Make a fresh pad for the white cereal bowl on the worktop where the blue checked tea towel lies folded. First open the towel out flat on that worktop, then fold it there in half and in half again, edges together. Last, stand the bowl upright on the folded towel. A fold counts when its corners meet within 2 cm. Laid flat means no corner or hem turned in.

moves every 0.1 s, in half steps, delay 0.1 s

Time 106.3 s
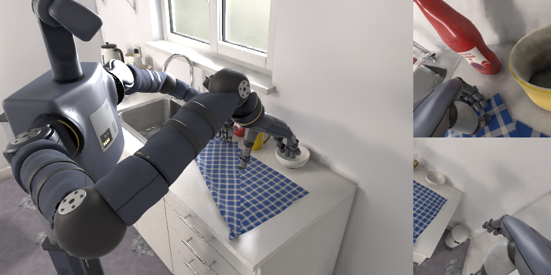C531 R531602399500600500588500548096t515488623i521606624m504606625r487607622l472604602e460577329 L525713591499600496498496400011t515463624i521437625m504436625r487435621l469408609e454624573

L504490499501502506500
L510484499501504508500
L518486495504504512500
L523490491504504514500
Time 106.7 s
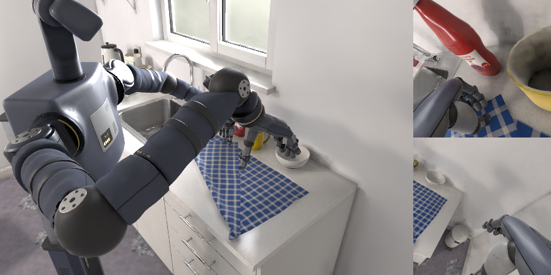C531 R531602400500600500588500548096t515488623i521606624m504606625r487607622l472604602e460577329 L525711592496600497497497400013t515463624i521435625m504436625r487435621l469408609e455624572

L521494491504504512500
L517496493503504508500
L514498496501502504500
L508500497500500502500
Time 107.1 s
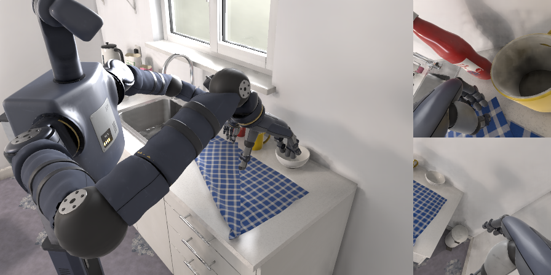C531 R531602399500600500588500548096t515488623i521606624m504606625r487607622l472604602e460577329 L529709590487599500494499400013t515463624i521435626m504436625r487435621l469408609e461626568

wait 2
L500500500
hold
Li500492500m500492501r500492500l504500500
Li500489501m500491501r501488501
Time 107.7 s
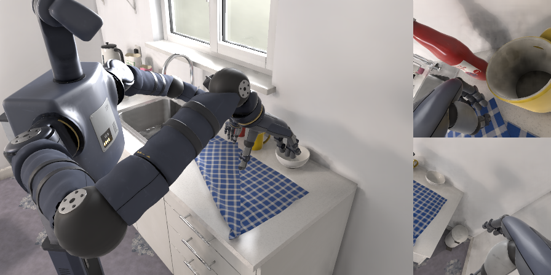C531 R531602399500600500588500548096t515488623i521606624m504606625r487607622l472604602e460577329 L530709590486599500494499400013t515463624i521435626m504436625r487435621l469408609e462627567

Li500489501m500490501r501488502
Li500488500m500490500r500487501
Li500489500m500490500r500489500
Li500490499m500490500r499490499
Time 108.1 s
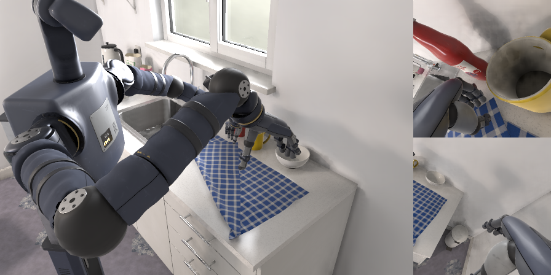C531 R531602399500600500588500548096t515488623i521606624m504606625r487607622l472604602e460577329 L530709590486599500494499400025t515463624i521423626m504424626r488421623l473408608e462627567

Li500492499m500490499r500493499
hold
hold
hold
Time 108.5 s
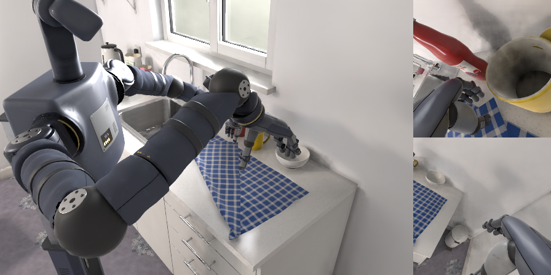C531 R531602399500600500588500548096t515488623i521606624m504606625r487607622l472604602e460577329 L530709590486599500494499400037t515463624i521411625m504412625r488410622l473408608e462627567

hold
L500502500
L500506500
L500510500
L500514500
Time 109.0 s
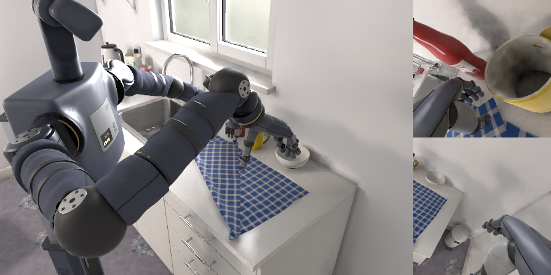C531 R531602399500600500588500548096t515488623i521606624m504606625r487607622l472604602e460577329 L530710590486599500494499400038t515463624i521411625m504411625r488410622l473408608e462627567

L498514498
L498510498
L498506500e504496499
L500504500
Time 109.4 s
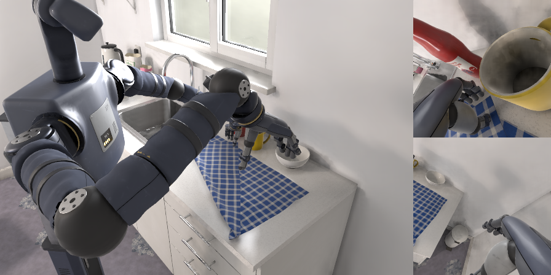C531 R531602399500600500588500548096t515488623i521606624m504606625r487607622l472604602e460577329 L530713589486599500494499400038t515463624i521411625m504411625r488410622l473408608e463628566

hold
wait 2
Li500513500m500510500r500513500l496500500
Li502508502m499507503r497511501l497512503
Lm499506503r498510501
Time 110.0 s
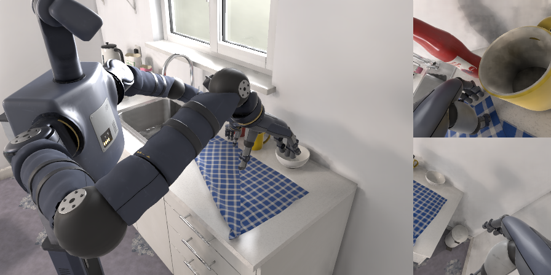C531 R531602399500600500588500548096t515488623i521606624m504606625r487607622l472604602e460577329 L530713590486599500494499400036t515463624i521412625m504413625r488412622l472409609e463628566

Li503507502m499507502r499509501l496507502
Li504507501m500510500r501509500
Li503509501m500511499r501510500l496498500
L502506498m501511499r501510499l499501500
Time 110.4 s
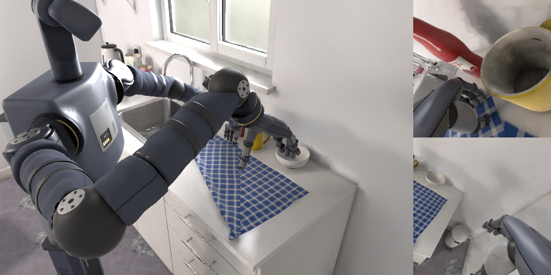C531 R531602399500600500588500548096t515488623i521606624m504606625r487607622l472604602e460577329 L530713590486599500495500400027t515463624i524420628m503423628r486426623l468421612e463628566

Lm501510499r501510499
Lm501510498r501508499l501502500
Ll501503500
Lm500504499l502504500
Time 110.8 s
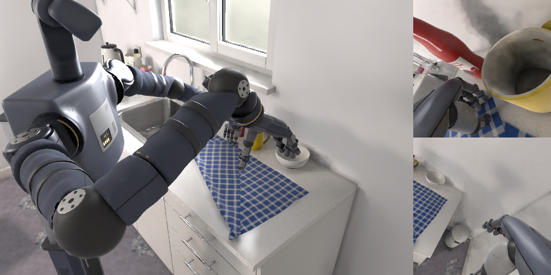C531 R531602399500600500588500548096t515488623i521606624m504606625r487607622l472604602e460577329 L530712590487599501495500400019t515463624i525423628m504436626r488438622l467422612e463628566

Ll502504500
Ll502504500
Ll501504500
L501506496l501504500
Ll501503499
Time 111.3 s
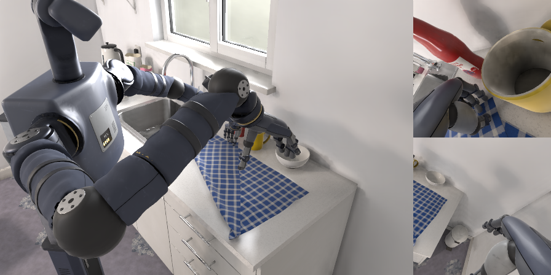C531 R531602399500600500588500548096t515488623i521606624m504606625r487607622l472604602e460577329 L530712590487599501495500400017t515463624i525423628m504440625r488440622l469429612e463628566

hold
Ll501502499
Ll501504499
Li498504499
Li496502499l501504499
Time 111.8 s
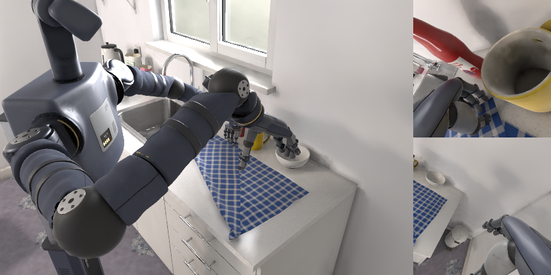C531 R531602399500600500588500548096t515488623i521606624m504606625r487607622l472604602e460577329 L530712590487599501495500400016t515463624i525423628m504440625r488440622l471434611e463627566

Ll501503499
Ll501502499
Li499502499
Li499502499
Li498503499
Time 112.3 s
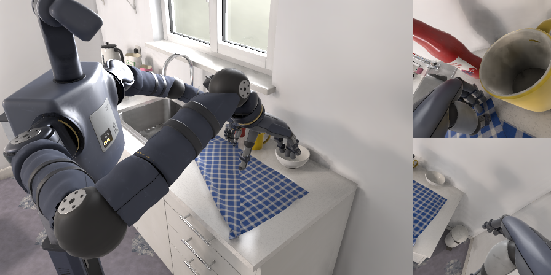C531 R531602399500600500588500548096t515488623i521606624m504606625r487607622l472604602e460577329 L531713590487599500494499400016t515463624i521424627m504440625r488440622l472438609e463628566

hold
hold
Li499502499
Li498502499
hold
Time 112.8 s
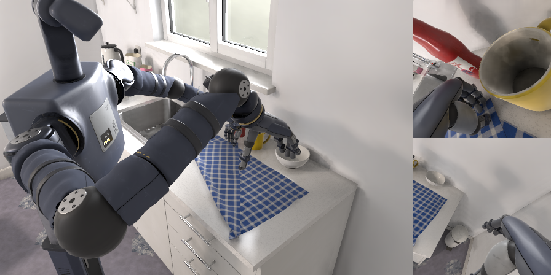C531 R531602399500600500588500548096t515488623i521606624m504606625r487607622l472604602e460577329 L530713590486599500494499400015t515463624i519427626m504440625r488440622l472438609e463628566

Li499501499
Li499502499
Lm500492500r500492500
Lm500493499
Lm500493499r500492500
Lm500491500r500491500
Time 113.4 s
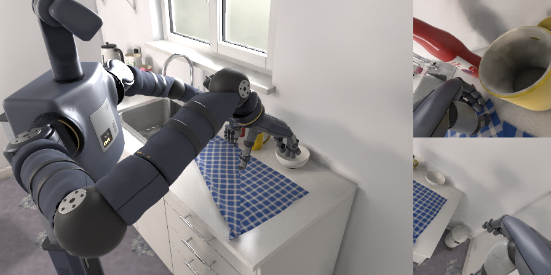C531 R531602399500600500588500548096t515488623i521606624m504606625r487607622l472604602e460577329 L530713590486599500494499400016t515463624i517429625m504435625r488434622l472438609e463628566

Lm500490501r500491500
Lm500490501r500491500
hold
hold
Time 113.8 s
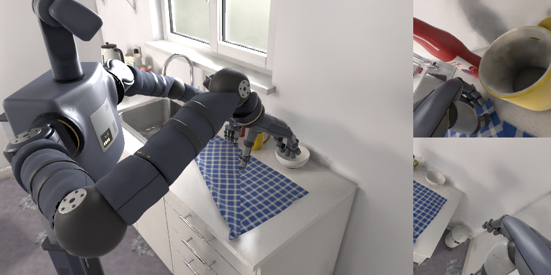C531 R531602399500600500588500548096t515488623i521606624m504606625r487607622l472604602e460577329 L530713590486599500494499400021t515463624i517430625m504425625r488424622l472438609e463628566

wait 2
Li504507501m500507500r500507500
Li504506501
Li503507501
Li502508500
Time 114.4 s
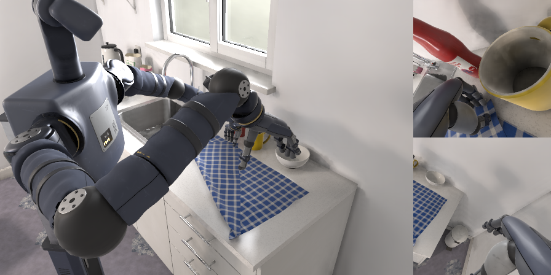C531 R531602399500600500588500548096t515488623i521606624m504606625r487607622l472604602e460577329 L530713590486599500494499400018t515463624i520434625m504427625r488427622l472438609e463628566

Li501508499
Li501509498
Li500501500
Li499497500
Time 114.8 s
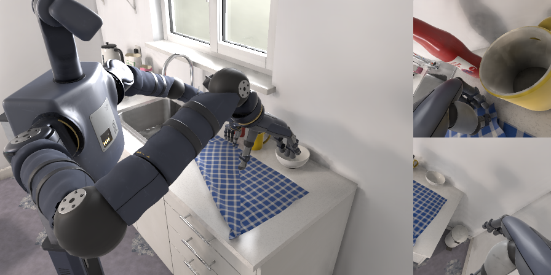C531 R531602399500600500588500548096t515488623i521606624m504606625r487607622l472604602e460577329 L530713590486599500494499400013t515464624i522442625m504429625r488429622l472438609e463628566

Li499495501
hold
Li500498500
Li500497500
Li500493500m500492500r500492500l500491500
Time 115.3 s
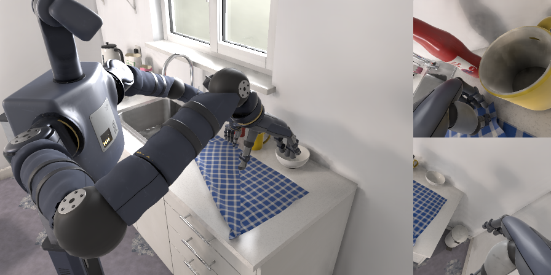C531 R531602399500600500588500548096t515488623i521606624m504606625r487607622l472604602e460577329 L530713589486599500494499400014t515463624i521439625m504429625r488429622l472438609e463628566

Li500493500m500490500r500490500l500487501
Li499493499m500490500r500490500l501487500
Li499493499m500494500r500494500l501488499
Li499491500l500491499
